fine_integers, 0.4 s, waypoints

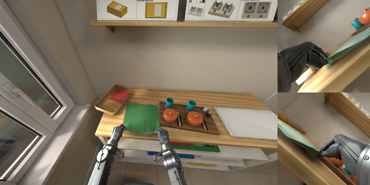R 444 -105 898, 73 15 -67, 65 14 74, 0, tips 11 35 106, 20 41 105, 4 40 106, -8 36 47, -18 35 43. L 446 136 896, 73 -15 -66, -65 14 -75, 0, tips 13 -36 103, 19 -45 104, 4 -42 103, -9 -36 47, -18 -35 43. Base. Head 4 42. Camera 134 4 1528, 74 5 -67, 7 -100 0
44360,-10507,89850,15585,19266,8532,0,1097,3474,10563,1989,4058,10506,415,4014,10647,-824,3579,4707,-1829,3470,4287,44586,13599,89615,-15487,19255,-8600,0,1295,-3552,10306,1900,-4537,10439,421,-4208,10282,-885,-3582,4676,-1820,-3516,4302,0,0,0,697,7318

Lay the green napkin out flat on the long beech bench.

41829,-10192,87994,15603,19273,8485,0,1509,5883,9651,1662,3006,10042,414,2915,9994,-838,3545,4701,-1780,3431,4311,42000,13888,87805,-15538,19213,-8581,0,1491,-4906,9698,1765,-3806,10135,435,-3753,10041,-903,-3602,4636,-1781,-3498,4327,3,2,0,701,7318
